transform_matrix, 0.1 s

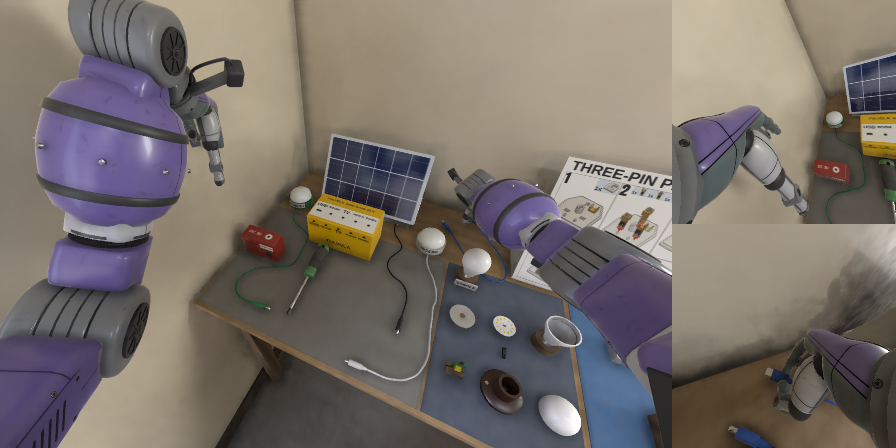R 543 -558 16, 20 -1 -98, -3 -100 1, 4, tips 18 33 106, 19 59 109, 6 45 63, -10 43 56. L 579 60 319, 0 0 -100, -100 0 0, 72, tips 15 12 123, 15 -105 124, 6 -44 75, -10 -41 66. Base. Camera 135 -23 575, 66 -19 -72, -28 -96 0
right matrix: 0.979 -0.032 0.203 0.543 -0.031 -0.999 -0.012 -0.558 0.203 0.006 -0.979 0.016; gripper: 0.004; thumb: 0.018 0.033 0.106; index: 0.019 0.059 0.109; middle: 0.006 0.045 0.063; ring: -0.010 0.043 0.056
left matrix: 0.000 -1.000 -0.001 0.579 -1.000 0.000 0.000 0.060 0.000 0.001 -1.000 0.319; gripper: 0.072; thumb: 0.015 0.012 0.123; index: 0.015 -0.105 0.124; middle: 0.006 -0.044 0.075; ring: -0.010 -0.041 0.066
base: 0.000 0.000 0.000

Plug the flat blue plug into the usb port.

right matrix: 0.980 0.029 0.195 0.542 0.029 -1.000 0.002 -0.554 0.195 0.004 -0.981 0.066; gripper: 0.000; thumb: 0.018 0.040 0.102; index: 0.020 0.050 0.104; middle: 0.006 0.046 0.062
left matrix: 0.000 -1.000 0.000 0.579 -1.000 0.000 0.000 0.060 0.000 0.000 -1.000 0.320; index: 0.015 -0.106 0.124; middle: 0.006 -0.043 0.075
